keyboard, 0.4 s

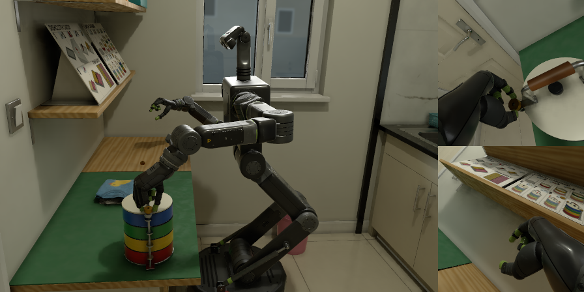R -327 461 1929, -61 57 -54, -43 -82 -38, 26, tips 15 18 124, 15 75 125, 7 43 74, -10 40 66, -22 39 59. L -184 496 949, 0 100 0, 93 0 37, 8, tips 10 -31 124, 21 -64 125, 7 -44 69, -10 -41 61, -21 -40 56. Base. Camera 700, 1 31 95, 100 -3 0

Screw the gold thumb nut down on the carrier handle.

L> x8 thumb -6 2 2 index 5 -2 3 ring 0 0 1
